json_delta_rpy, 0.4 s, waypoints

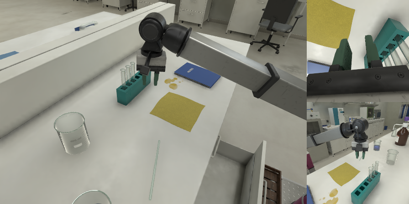R 856 270 149, 0 1 -100, 87 49 0, 28. Camera 596 763 512, 34 -69 -64, -88 -48 5

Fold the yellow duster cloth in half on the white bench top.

{"arm": {"position": {"x": -19.9, "y": -70.8, "z": -57.3}, "rotation": {"roll": -0.1, "pitch": 0.5, "yaw": -27.6}}}
